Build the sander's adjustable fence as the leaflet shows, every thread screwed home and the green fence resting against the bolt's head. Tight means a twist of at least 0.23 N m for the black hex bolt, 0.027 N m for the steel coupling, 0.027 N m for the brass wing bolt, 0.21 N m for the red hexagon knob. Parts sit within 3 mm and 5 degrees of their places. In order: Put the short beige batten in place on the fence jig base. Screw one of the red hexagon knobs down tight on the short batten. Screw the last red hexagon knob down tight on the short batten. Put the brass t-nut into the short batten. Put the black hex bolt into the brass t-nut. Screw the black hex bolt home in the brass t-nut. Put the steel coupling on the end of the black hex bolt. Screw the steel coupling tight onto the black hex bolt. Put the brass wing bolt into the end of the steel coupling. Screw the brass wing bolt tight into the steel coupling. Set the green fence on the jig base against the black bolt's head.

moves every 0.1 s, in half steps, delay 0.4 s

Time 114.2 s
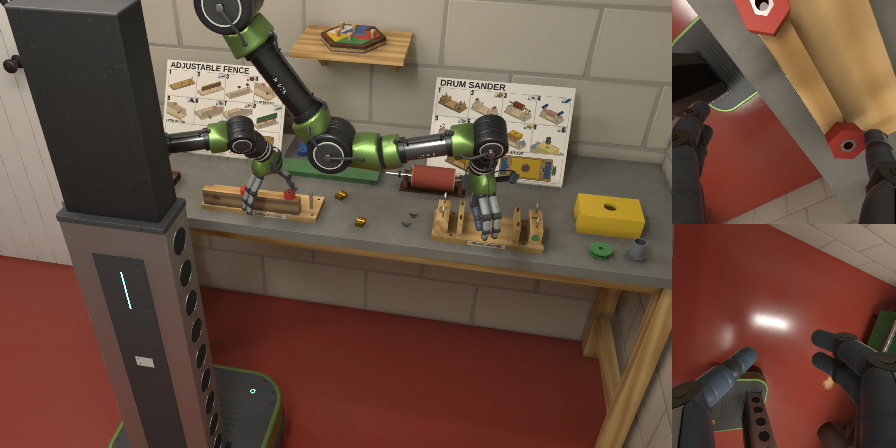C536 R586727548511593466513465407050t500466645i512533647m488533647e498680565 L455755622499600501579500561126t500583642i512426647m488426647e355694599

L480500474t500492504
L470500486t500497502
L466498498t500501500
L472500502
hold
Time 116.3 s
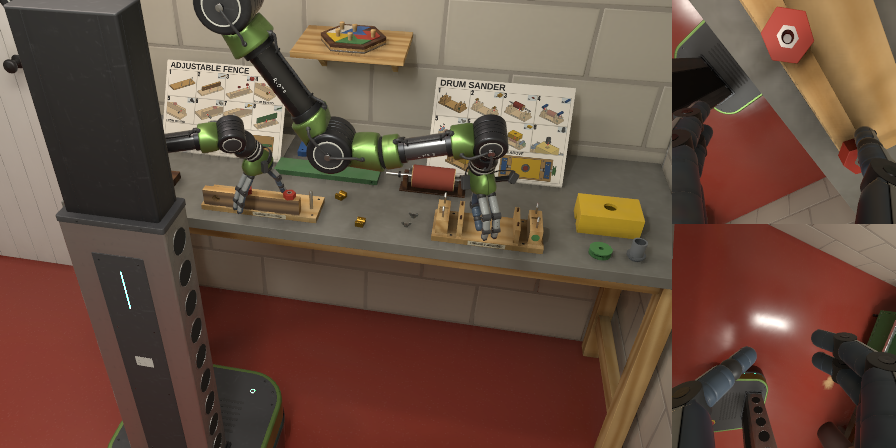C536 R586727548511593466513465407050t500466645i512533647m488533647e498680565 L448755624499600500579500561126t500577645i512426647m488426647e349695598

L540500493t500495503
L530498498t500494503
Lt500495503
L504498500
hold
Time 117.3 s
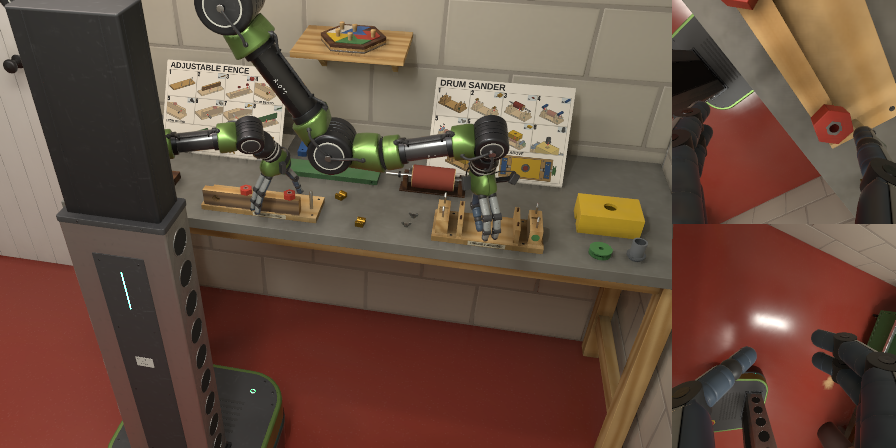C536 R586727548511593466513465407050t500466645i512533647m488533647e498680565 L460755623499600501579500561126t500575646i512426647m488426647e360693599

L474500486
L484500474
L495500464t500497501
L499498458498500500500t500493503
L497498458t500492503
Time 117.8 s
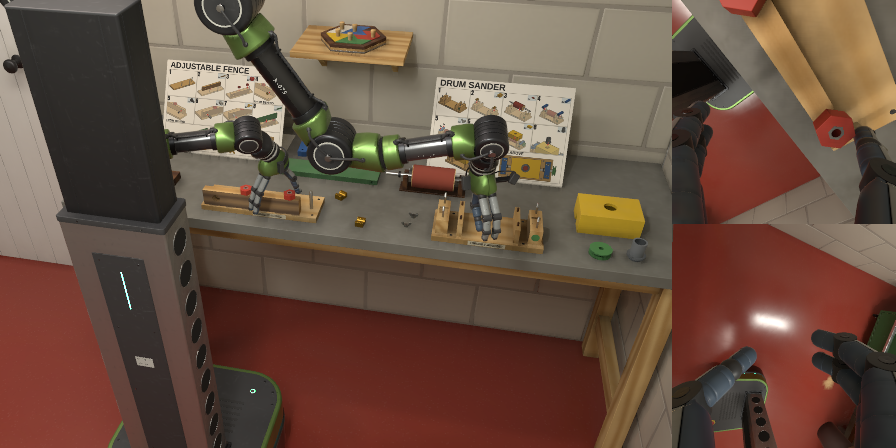C536 R586727548511593466513465407050t500466645i512533647m488533647e498680565 L458755623500600501579500561126t500575646i512426647m488426647e358693599

L489500464t500491504
L480500472
L470500484t500493503
L464500495
L462500511t500498501
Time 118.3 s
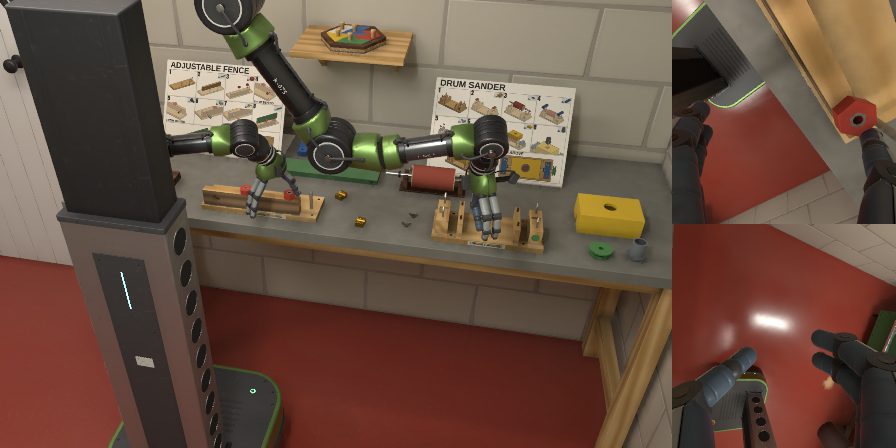C536 R586727548511593466513465407050t500466645i512533647m488533647e498680565 L457754617500600500580500560126t500579644i512426647m488426647e357694598

L462502523t500501500
L468502534t500504499
L475500542t500506497
L487500544t500507497
L497500542t500508496
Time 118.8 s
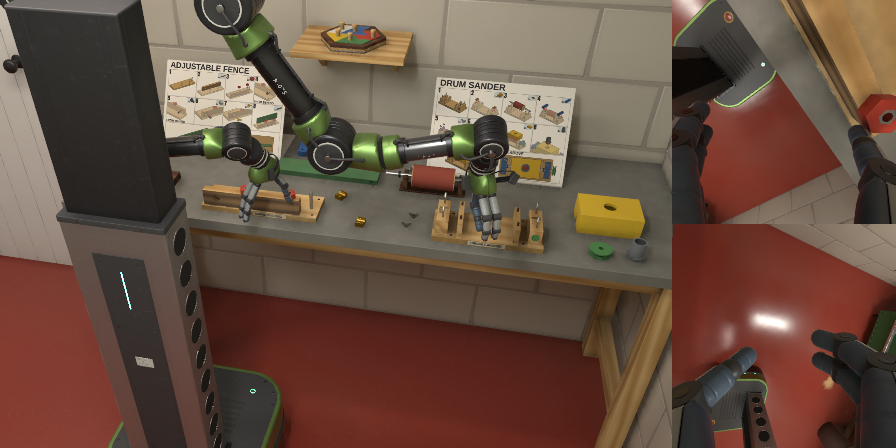C536 R586727548511593466513465407050t500466645i512533647m488533647e498680565 L452755614500600500580500560126t500570648i512426647m488426647e351695597

L508500534t500510496
L518500528t500511496
L526496514t500509496
L530496500
L534496486
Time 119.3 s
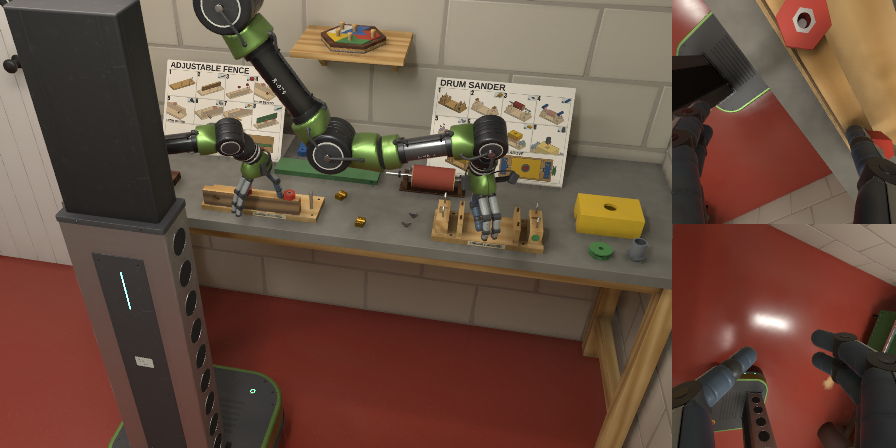C536 R586727548511593466513465407050t500466645i512533647m488533647e498680565 L447755621500600500580501560126t500569648i512426647m488426647e348695598

L536496479t500502499
L540496481t500499500
L542496489t500496502
L530498496t500495503
Lt500495503
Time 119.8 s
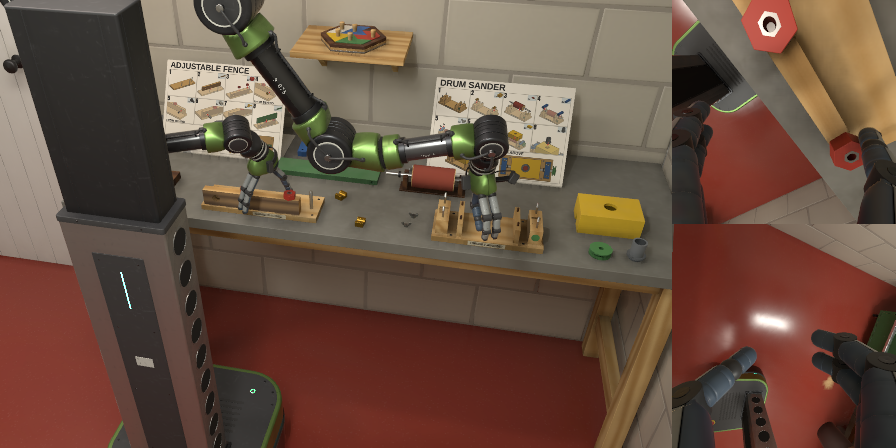C536 R586727548511593466513465407050t500466645i512533647m488533647e498680565 L452756624499600500579501561126t500580643i512426647m488426647e353694599

Lt500496502
hold
hold
hold
L498488498496488502500t500492500i500509500m500509500
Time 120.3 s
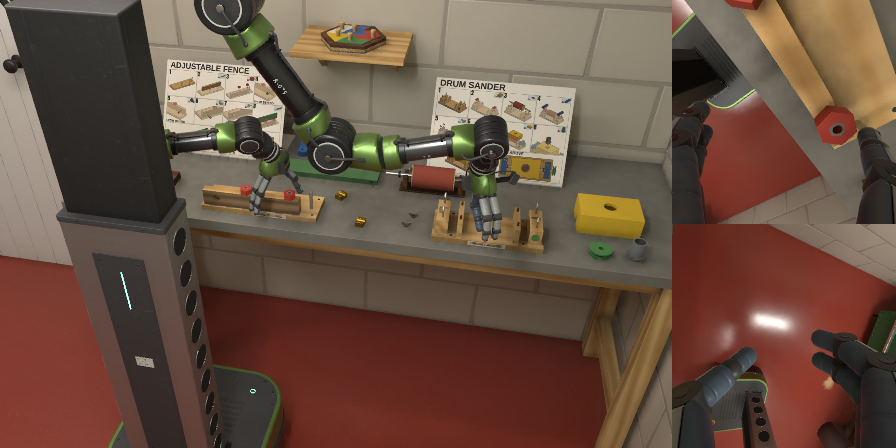C536 R586727548511593466513465407050t500466645i512533647m488533647e498680565 L459755622500600500579500561126t500578645i512426647m488426647e360693599

L498480496492476506500t500488500i500512500m500512500
L502482494486460508500t500489499i500510499m500511499
L502494490484448512500t500503500i500509499m500510499
L502502490484438512500i500510500m500511500
L504504492486434512500i500511500m500512500
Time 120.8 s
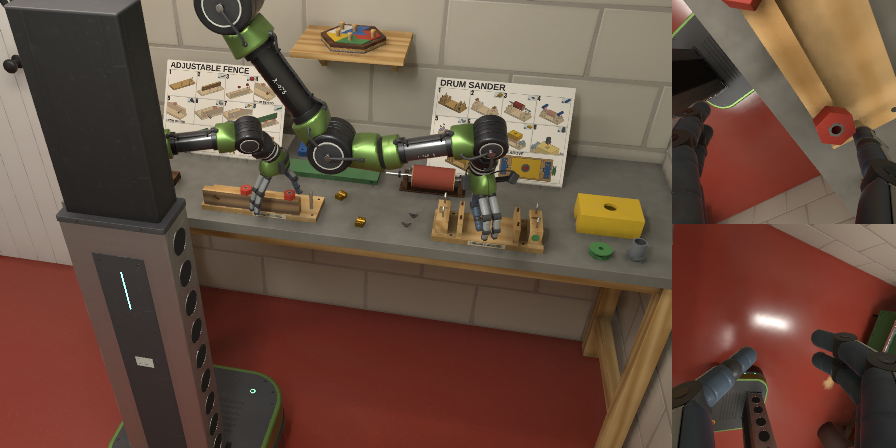C536 R586727548511593466513465407050t500466645i512533647m488533647e498680565 L459755622500600499579501562126t500573646i512428647m488428647e360693600

L508504496488432510500i500512500m500512500
L512502500492432510500i500511500m500512500
L514502504496432510500i500511500m500512500
L516498508500432508500i500512500m500512500
L516496512506432506500i500512500m500511500
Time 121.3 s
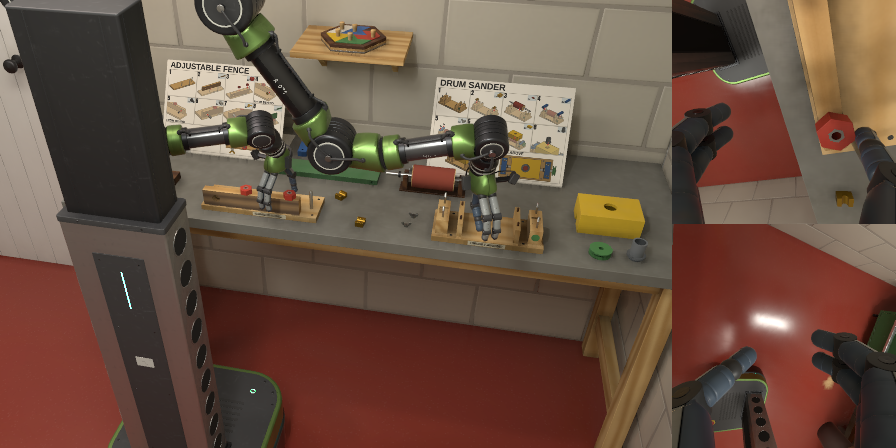C536 R586727548511593466513465407050t500466645i512533647m488533647e498680565 L460753621495599488552513585111t500575645i512446647m488447647e368691601

L516494516508432506500i500505500m500505500
L512492520512434506500i500505500m500504500
L512490524514434504500t500495501i500502499
L508488526520434504500t500496500i500503500
L506490528522438504500t500489500
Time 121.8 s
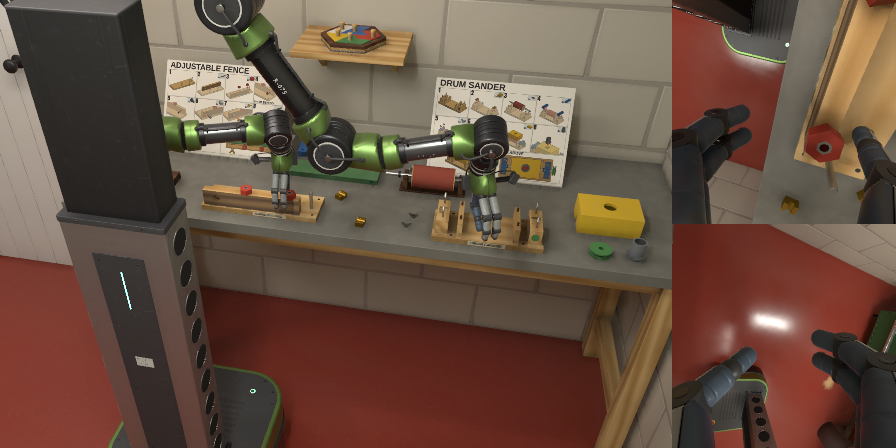C536 R586727548511593466513465407050t500466645i512533647m488533647e498680565 L464754622497598482504518598093t500573645i512463647m488464647e379687602

L502504524520450504500t500489499
L500516518514464502500t500489500
L498516508508480500500t500489500
L496510502504490500500t500488500
L496502500t500489500
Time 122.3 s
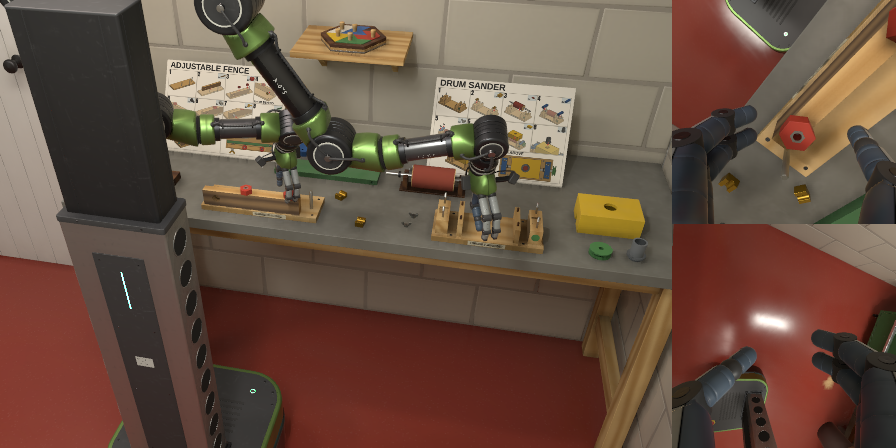C536 R586727548511593466513465407050t500466645i512533647m488533647e498680565 L467752627500600493458507590083t500568646i512468647m488468647e389681603

Lt500489500
Lt500488500
Lt500488500
Lt500499500i500501500m500502500
Lt500493498i500510498m500510498
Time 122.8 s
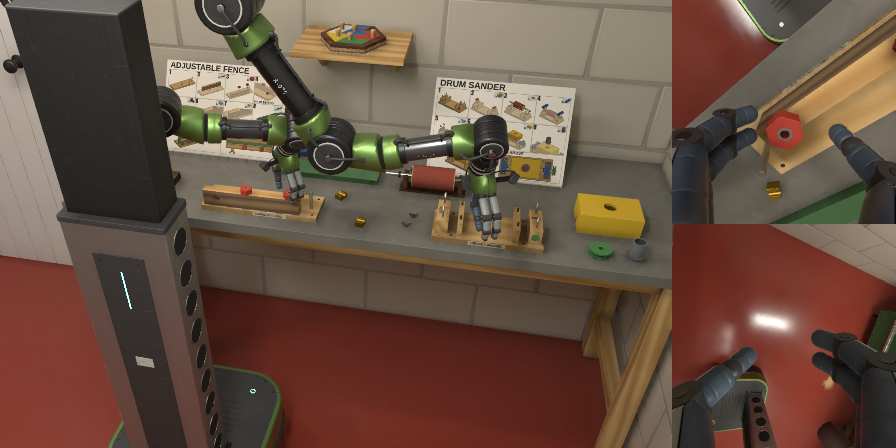C536 R586727548511593466513465407050t500466645i512533647m488533647e498680565 L467755630500600499443500582064t500549646i512468647m488468647e393679604

Lt500495500i500505500m500505500
Lt500495500i500505500m500505500
Lt500496501i500504501m500503501
Lt500495500m500504500
Lt500495500i500505500m500505500
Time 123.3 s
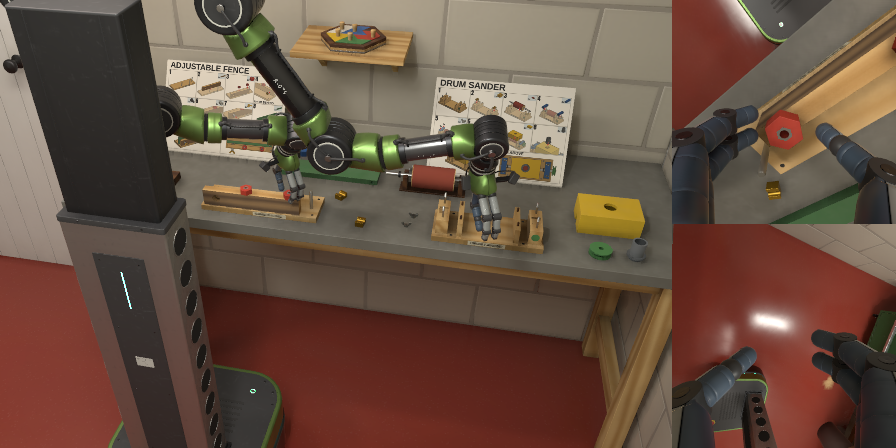C536 R586727548511593466513465407050t500466645i512533647m488533647e498680565 L467755630500600499443500582051t500538645i512470647m488470646e393679604

Lt500495500i500506500m500505500
Lt500495500i500506500m500505500
Lt500495500i500505500m500501500
Lt500495500i500506500m500499500
Lt500499500i500506500
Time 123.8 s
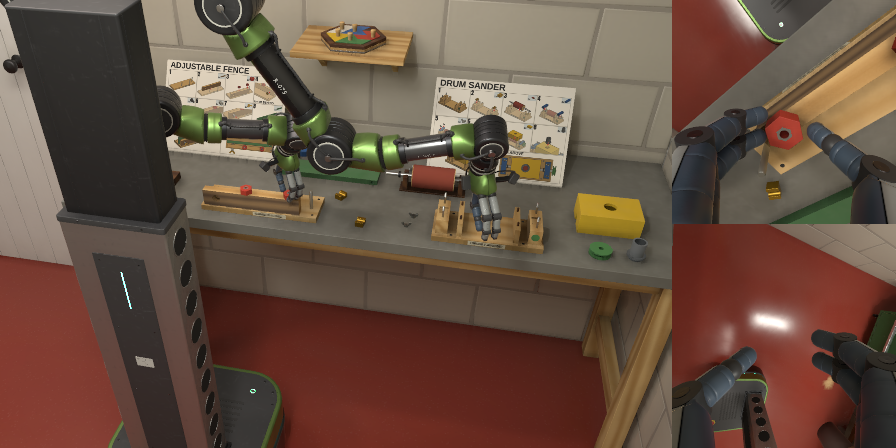C536 R586727548511593466513465407050t500466645i512533647m488533647e498680565 L467755630500600499443500582035t500529645i512478647m488477647e393679604

Lt500497499i500503499m500503499
Lt500483494i500512495m500514496
Lt500474488i500519490m500521492
Lt500475489i500519491
Lm500520492
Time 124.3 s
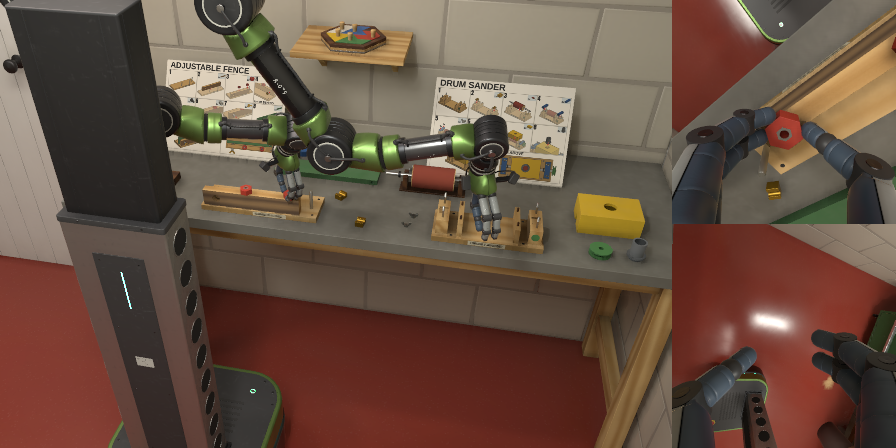C536 R586727548511593466513465407050t500466645i512533647m488533647e498680565 L467755630500600499443500582026t500525646i512484648m488478647e393679604

Lt500476489i500519492m500521492
Lt500475489
L500496498500506500500i500520491m500522491
L500496498500522500500t500474488
L500496500500538500500t500471486i500522489m500525490
L500496500502550500500t500468484i500525488m500527489
L500496498502554498500t500467483i500525487m500528488
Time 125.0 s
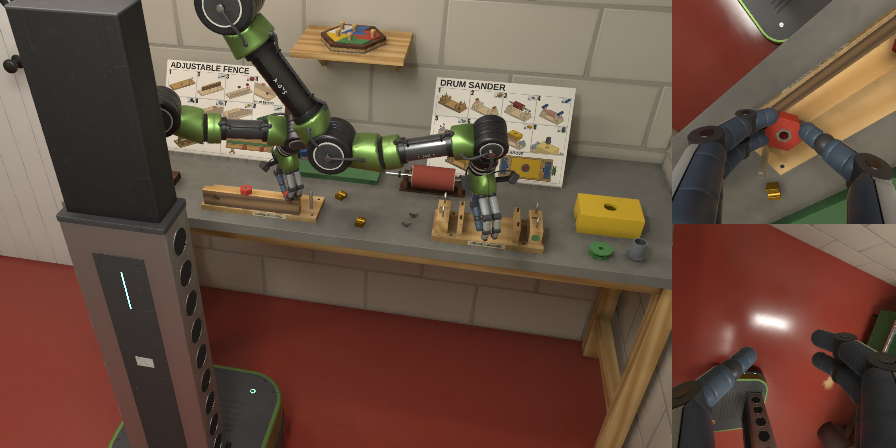C536 R586727548511593466513465407050t500466645i512533647m488533647e498680565 L467755630500600499443500582021t500522644i512486646m488480646e393679604

L502496498502556498500t500468483
L502498498500556498500
L502498498500556500500m500527488
L502498498500556500500
L502496498502556500500
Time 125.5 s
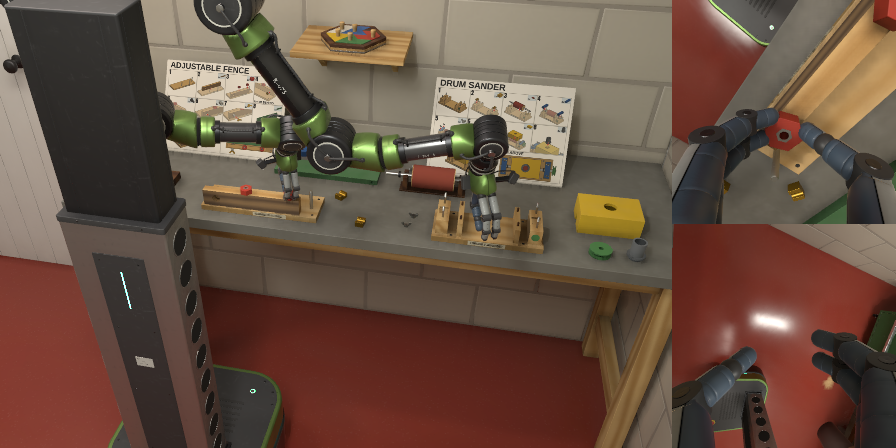C536 R586727548511593466513465407050t500466645i512533647m488533647e498680565 L466755630499600499468500595021t500522644i512487646m488481646e389682603

L504496496502556498500
L504496496500556498500
L504496496500556498500
L504496496500556498500
L504496494500556498500
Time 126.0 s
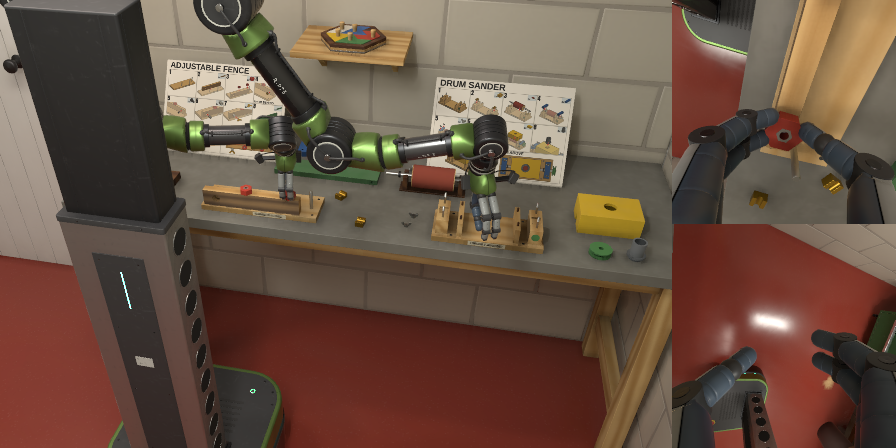C536 R586727548511593466513465407050t500466645i512533647m488533647e498680565 L466755631499600500507500600021t500522644i512487646m488481646e381686602

L504496494500556498500
L502496494500556498500
L502496492500558498500
L504496492500554498500
L504496492500544498500
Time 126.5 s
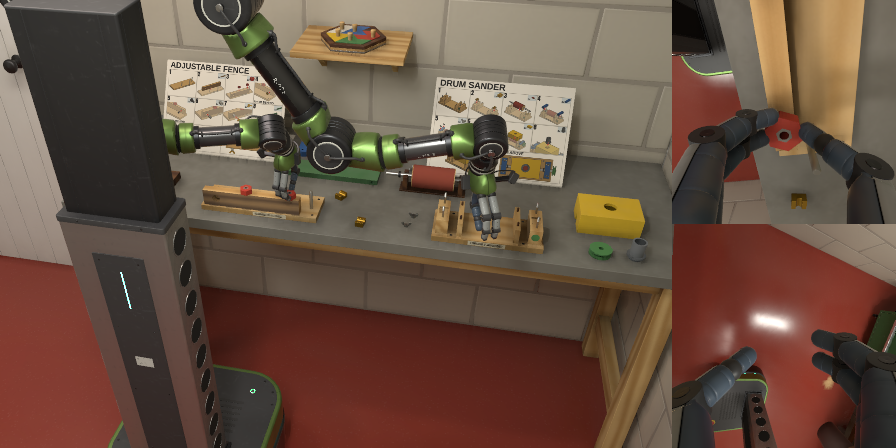C536 R586727548511593466513465407050t500466645i512533647m488533647e498680565 L466755631499600500545501589021t500522644i512487646m488481646e375689602

L498498496500486500500
hold
L498498496
hold
hold
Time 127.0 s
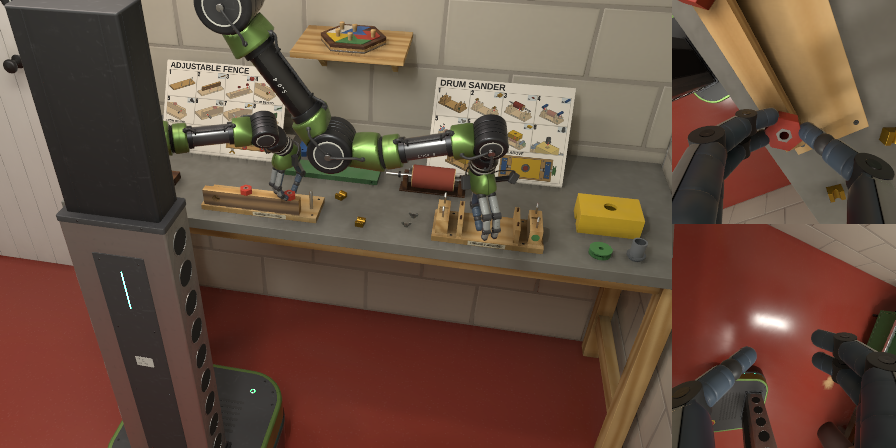C536 R586727548511593466513465407050t500466645i512533647m488533647e498680565 L466755631499600500572501569021t500522644i512487646m488481646e370690602

L498498496500504498500
L498498494500508498500
L498498494500510500500
L498498494500512500500
L498498494500512500500
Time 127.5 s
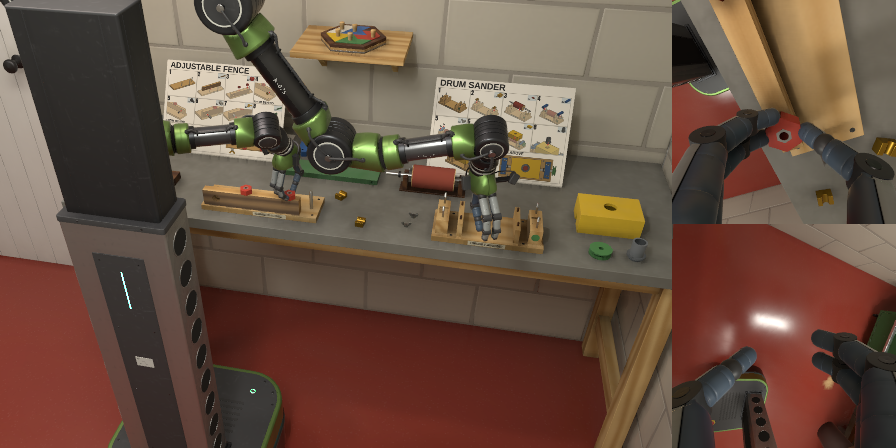C536 R586727548511593466513465407050t500466645i512533647m488533647e498680565 L466755631498600500563501578020t500521644i512488646m488481646e371690602

L498498496500514500500
L498498496500514500500
L498498496500514498500
L498498494500512498500
hold
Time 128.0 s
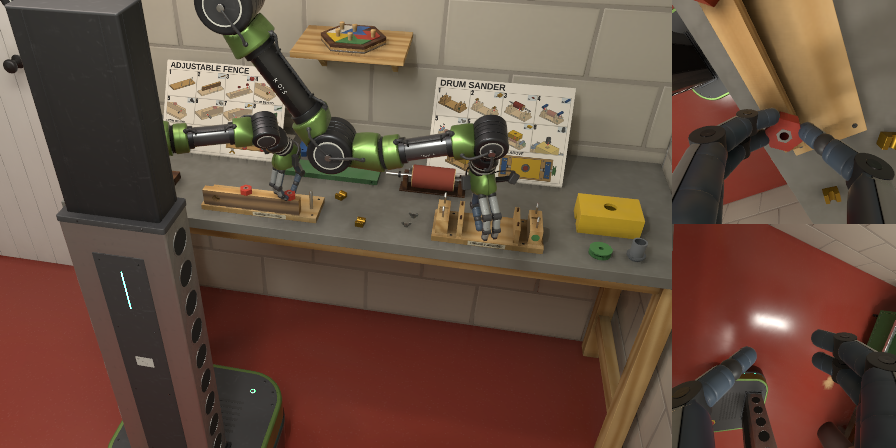C536 R586727548511593466513465407050t500466645i512533647m488533647e498680565 L466755631498600500569501573020t500522644i512488646m488481646e370690602

L498498494500508500500
L498498494500508500500
L500498494500510500500
hold
L498498494500508500500
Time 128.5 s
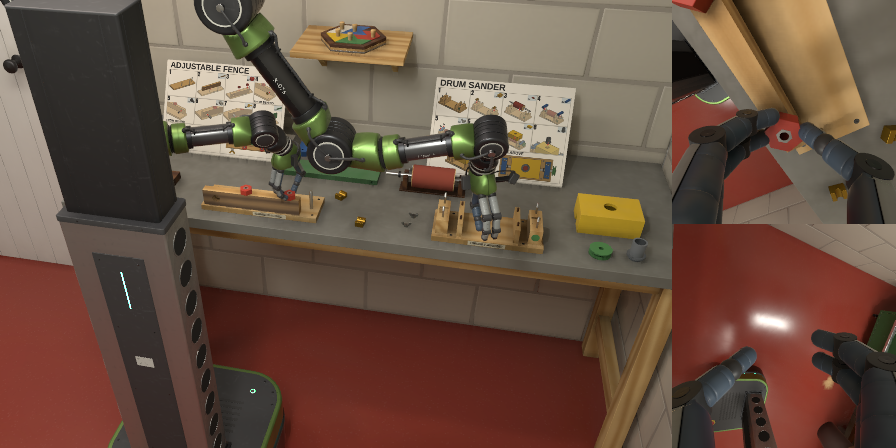C536 R586727548511593466513465407050t500466645i512533647m488533647e498680565 L466755631499600500573501568020t500522644i512487646m488481646e369690602

L498498494502508500500t500468484i500524488m500528487
L498498494502510500500
hold
L498498494500508498500
L498498498500498500500
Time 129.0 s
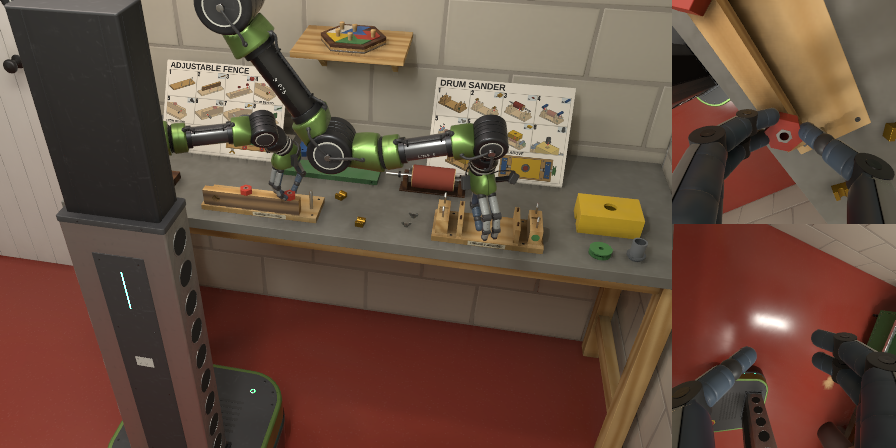C536 R586727548511593466513465407050t500466645i512533647m488533647e498680565 L466755632499600500575501566020t500522644i512487646m488481646e369690603

L498498498500498500500
hold
hold
hold
Lt500480492i500515494m500518493
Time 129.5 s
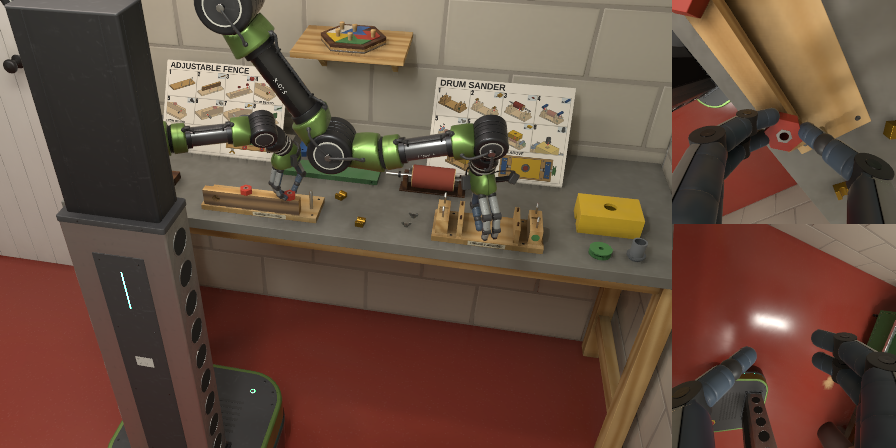C536 R586727548511593466513465407050t500466645i512533647m488533647e498680565 L466755632499600500576501565020t500521644i512487646m488481646e369691603

Lt500496499i500503499m500503499
Lt500501500i500499500m500499500
Lt500502500i500498500m500498500
Lt500503500i500497500m500497500
Lt500506500i500492500m500494500
Lt500512500i500481500m500489500
Lt500509501i500483500m500491500
Lt500503501i500490500m500495500
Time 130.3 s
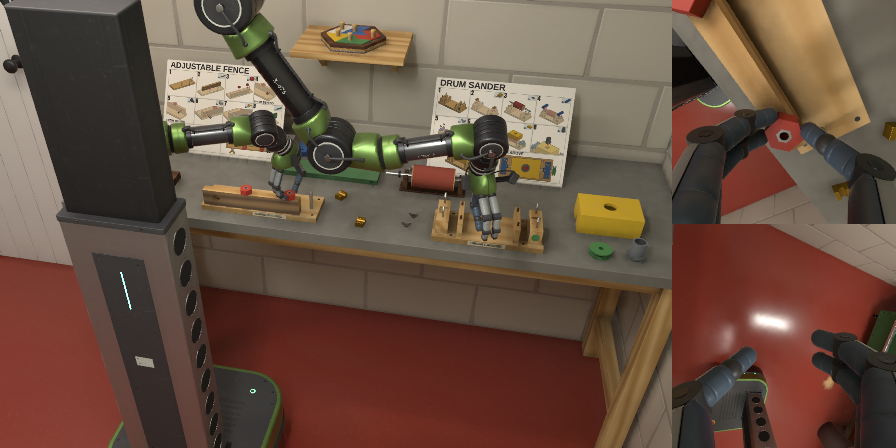C536 R586727548511593466513465407050t500466645i512533647m488533647e498680565 L466755632499600501576501565025t500524645i512485646m488478647e369690603

hold
hold
hold
L498492496498498498500
L498472490494490494500
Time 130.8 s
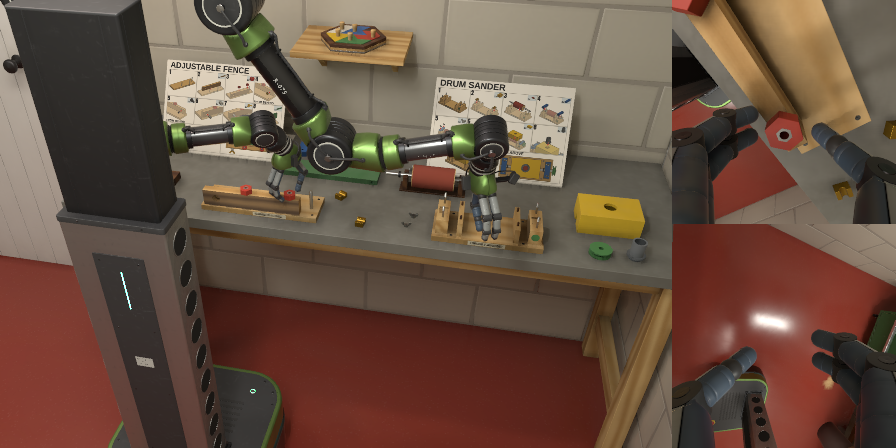C536 R586727548511593466513465407050t500466645i512533647m488533647e498680565 L466755631499600501576501565049t500534645i512468646m488468647e369690603

L502460484486480490500
L512462478476466482500
L520470474466454476500
L524478472462448471500
L526478472460446469500
L528478476458444469500
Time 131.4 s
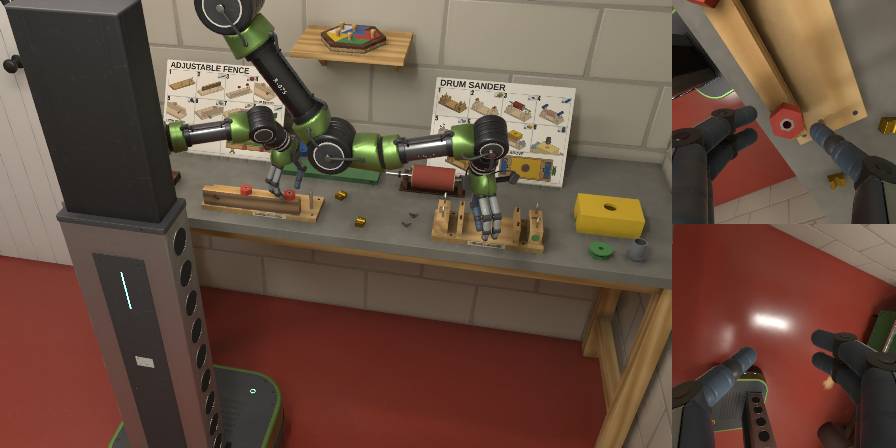C536 R586727548511593466513465407050t500466645i512533647m488533647e498680565 L467751630502600496572501570048t500533646i512468646m488468647e368691602

L528478480458444471500
L528476484458444471500
L528474488458444471500
L528470494458444471500
L528468500458444473500
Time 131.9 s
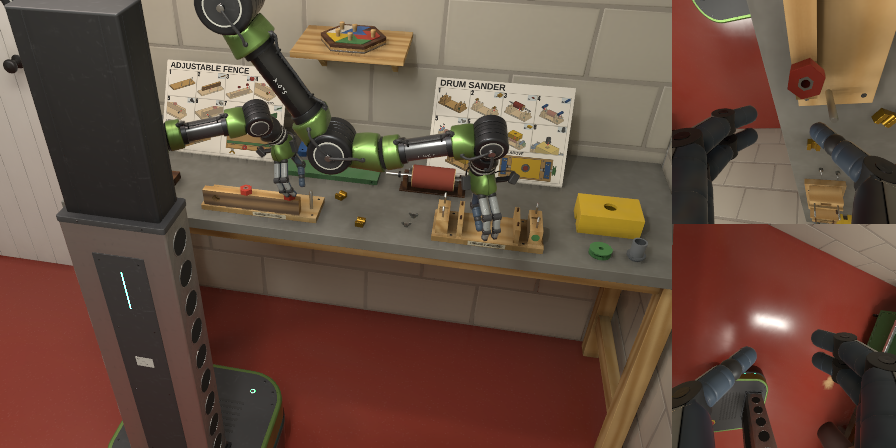C536 R586727548511593466513465407050t500466645i512533647m488533647e498680565 L473746624528593475542512590048t500533646i512468646m488468647e366691603

L526466506460444473500
L524464510460444473500
L522462514460442473500
L520462520458442473500
L518464524458442475500
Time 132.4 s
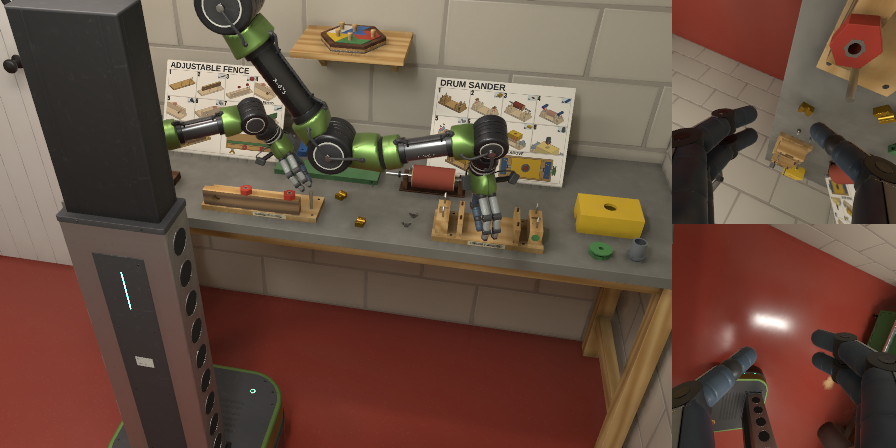C536 R586727548511593466513465407050t500466645i512533647m488533647e498680565 L480740623557575467508535593048t500533646i512468646m488468647e363692603

L514466530458444475500
L510466534458444475500
L503468536458444475500
L499472540458442475500
L495474542456442477500
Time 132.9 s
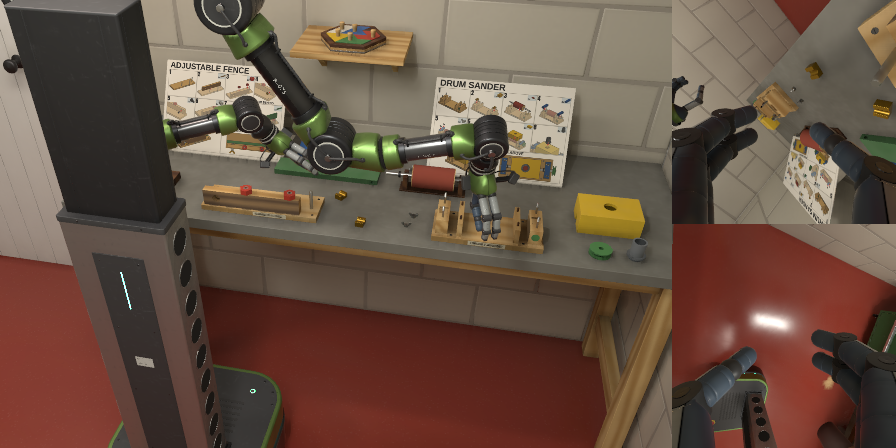C536 R586727548511593466513465407050t500466645i512533647m488533647e498680565 L486732627581553477481562576048t500533646i512468646m488468647e360693602

L489478546456442477500
L485478548456442477500
L481480550458442477500
L477482552458442479500
L471488550456444479500
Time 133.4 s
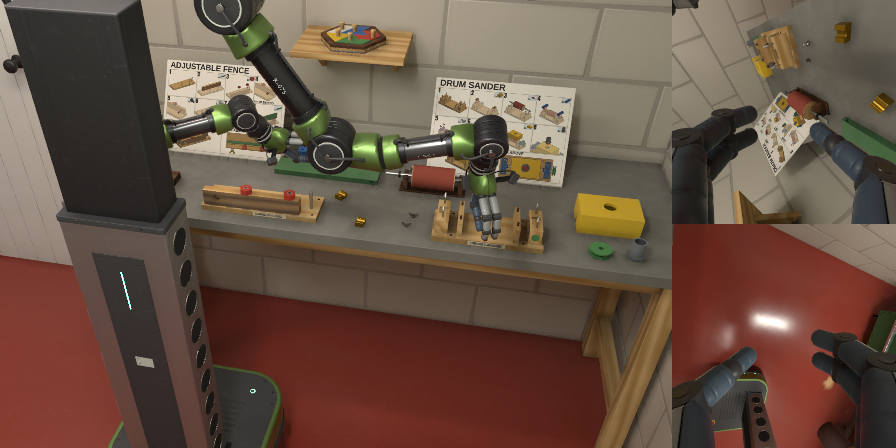C536 R586727548511593466513465407050t500466645i512533647m488533647e498680565 L487726636594535500469585543048t500533646i512468646m488468647e358693602

L467494548456444479500
L463500545456442479500
L461504543456442481500
L459506541456442481500
L457508537456442481500
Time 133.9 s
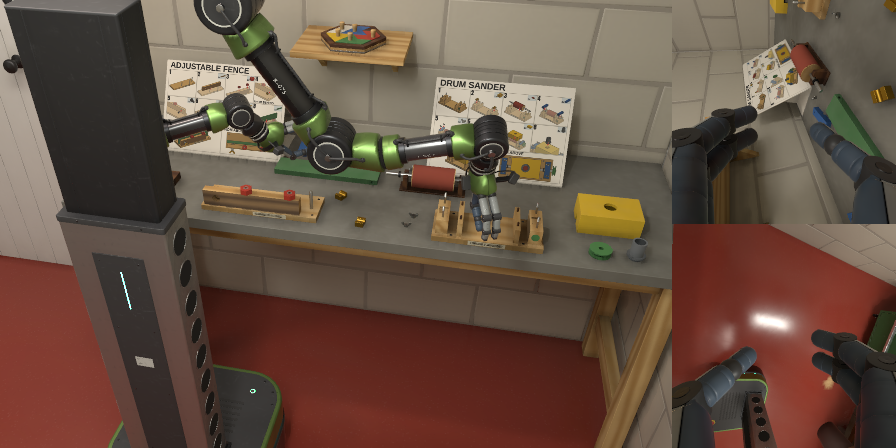C536 R586727548511593466513465407050t500466645i512533647m488533647e498680565 L483722647592525530473596501048t500533646i512468646m488468647e355694602

L455510535456442481500
L452514531456442483500
L448516527454444483500
L446520523454444483500
L444522519454442483500
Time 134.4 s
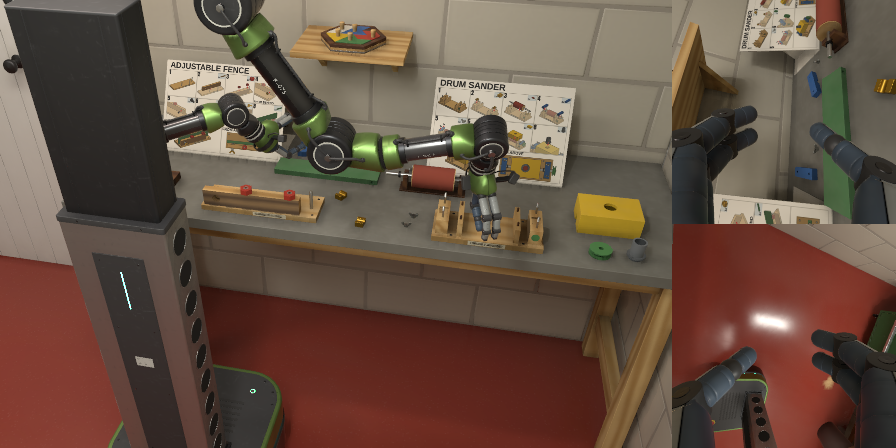C536 R586727548511593466513465407050t500466645i512533647m488533647e498680565 L475724657577528558494593463048t500533646i512468646m488468647e352694601

L444524513456442483500
L444526507454442485500
L444530499454444485500
L444532493454444485500
L446532487454444485500
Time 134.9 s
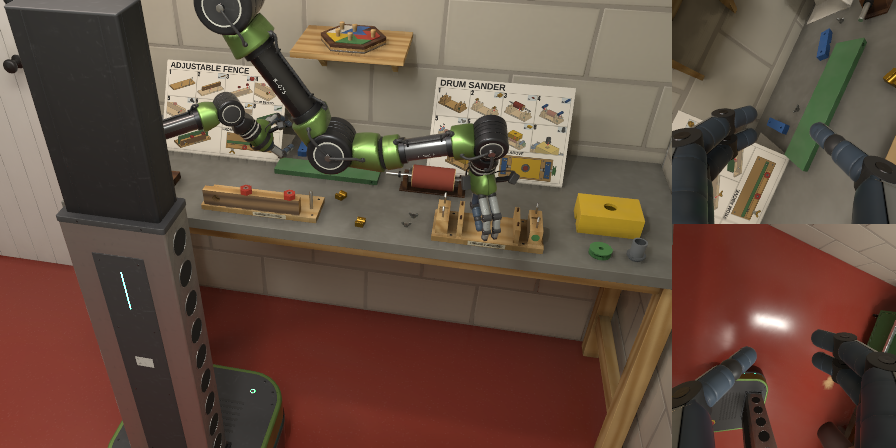C536 R586727548511593466513465407050t500466645i512533647m488533647e498680565 L464728663553542574525575439048t500533646i512468646m488468647e350695601

L450532483454442485500
L452530477452442487500
L452530471452444487500
L452528467452444487500
L454528465452444489500
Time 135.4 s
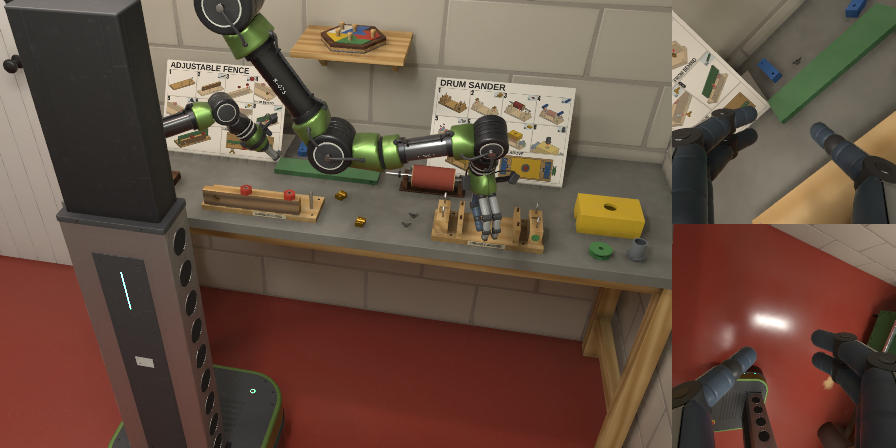C536 R586727548511593466513465407050t500466645i512533647m488533647e498680565 L452735662528563573558549435048t500533646i512468646m488468647e347695600

L461524461452444489500
L465522455450444489500
L469520452450444489500
L473518448450444489500
L477514444450444489500
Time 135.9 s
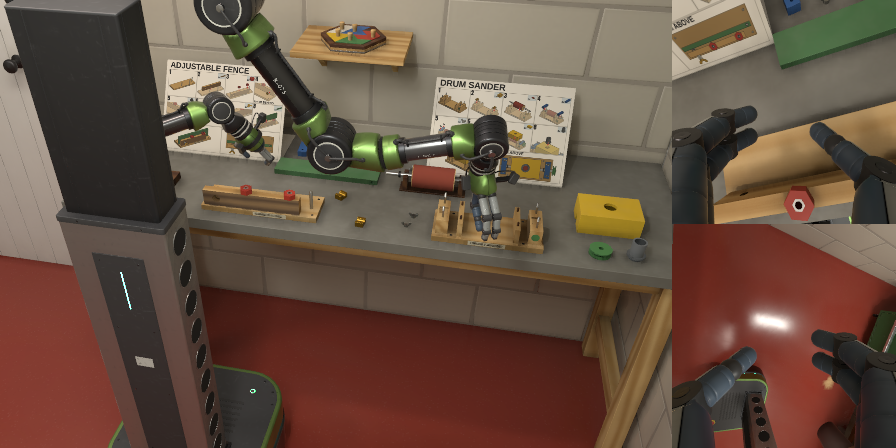C536 R586727548511593466513465407050t500466645i512533647m488533647e498680565 L442742656508584554585523453048t500533646i512468646m488468647e345695599

L481512442450446489500
L485514446454450491500
L489524456464462493500
L492530470476474496500
L494524484488486498500
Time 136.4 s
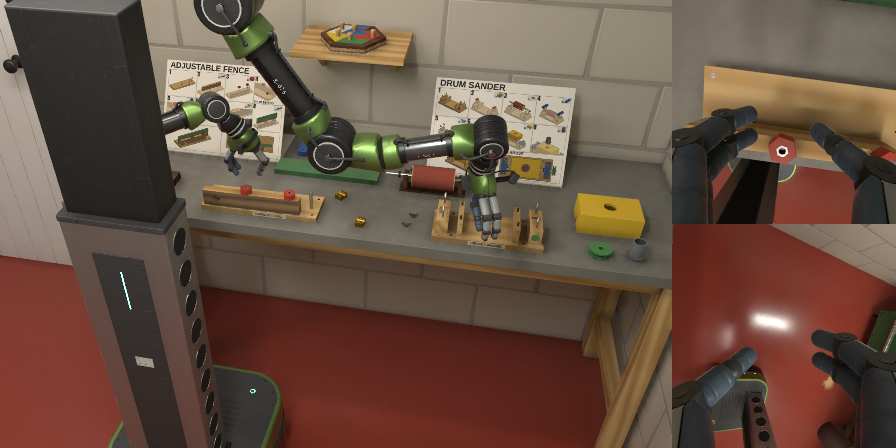C536 R586727548511593466513465407050t500466645i512533647m488533647e498680565 L437746645499598522599504486048t500533646i512468646m488468647e342695598

hold
hold
hold
L500510500
L502518502500498500500
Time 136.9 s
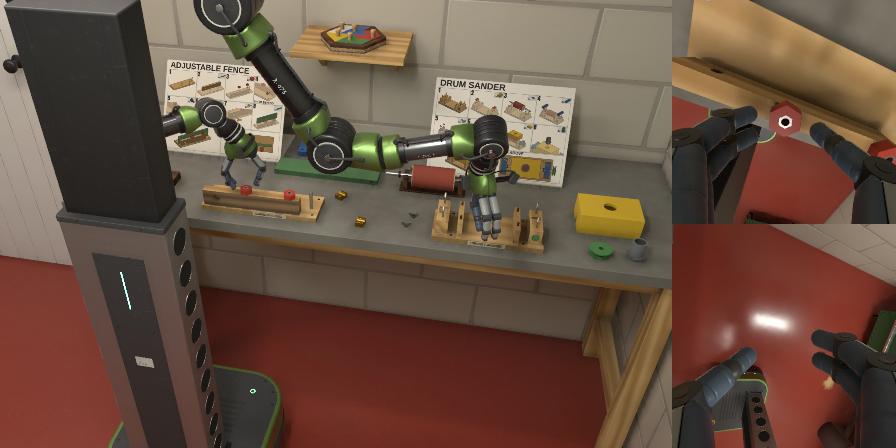C536 R586727548511593466513465407050t500466645i512533647m488533647e498680565 L435751637500600501600500508048t500533646i512468646m488468647e340695597

L502522502
L500518504
hold
hold
hold
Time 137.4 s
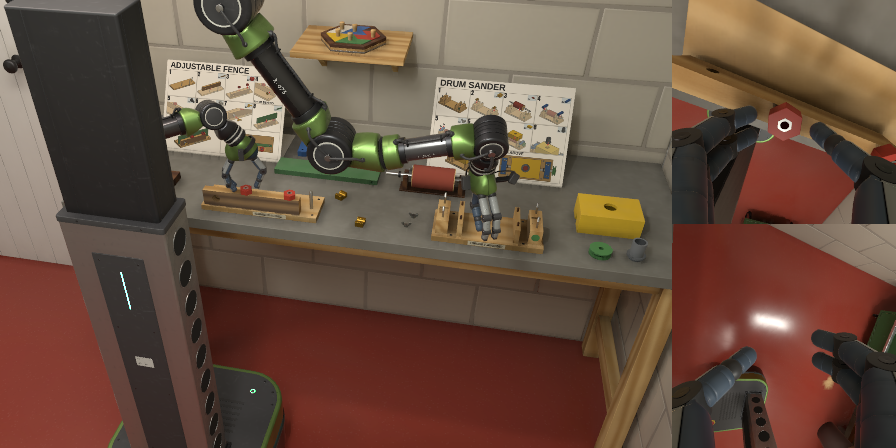C536 R586727548511593466513465407050t500466645i512533647m488533647e498680565 L435753638500600501600500509048t500533646i512468646m488468647e340695597

L498500498
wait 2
Lt500495500i500505500m500505500
hold
Lt500495500i500505500m500505500
Lt500494500i500505500m500505500
Lt500494500i500505500m500505500
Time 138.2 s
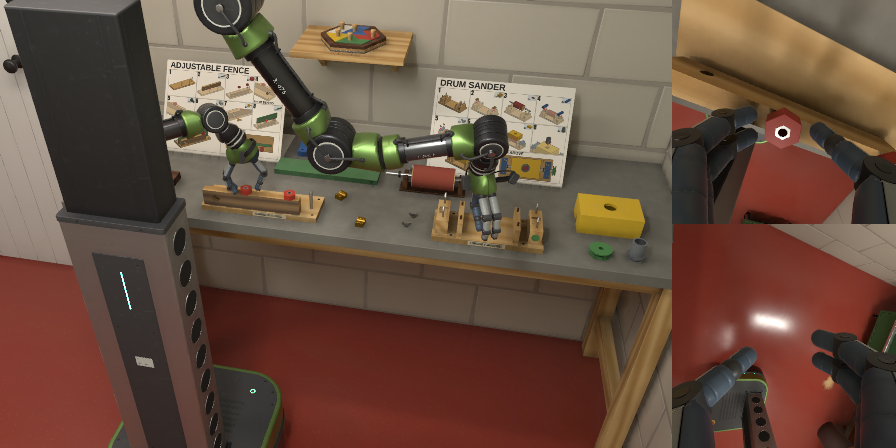C536 R586727548511593466513465407050t500466645i512533647m488533647e498680565 L436755638500600501600500510048t500533646i512468646m488468647e341695597

Lt500494500i500505500m500505500
Lt500494500i500505500m500505500
Lt500499500i500505500m500500499
Lt500498499i500501500m500502499
Lt500485494i500510497m500512496
